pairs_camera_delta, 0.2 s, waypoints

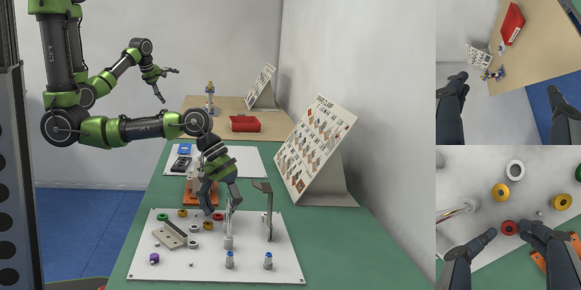R 2 170 1031, -4 96 28, -87 -17 46, 37, tips 0 -27 145, 12 26 147, -12 26 147. L -222 -268 1798, 53 31 79, -35 93 -13, 126, tips 0 75 145, 12 -74 147, -12 -74 147. Base. Camera 1282, 4 -96 -28

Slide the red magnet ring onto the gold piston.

R: position x=+0 y=+8 z=+2 rotation rx=+0.0 ry=+0.0 rz=-0.1 grip=-1 thumb thumb_x=+0 thumb_y=+0 thumb_z=+0 index index_x=+0 index_y=+0 index_z=+0 middle middle_x=+0 middle_y=+0 middle_z=+0 | L: position x=+0 y=+0 z=+1 rotation rx=-0.2 ry=+0.0 rz=+0.0 | base forward=+0 left=+0 turn_left=+0.0
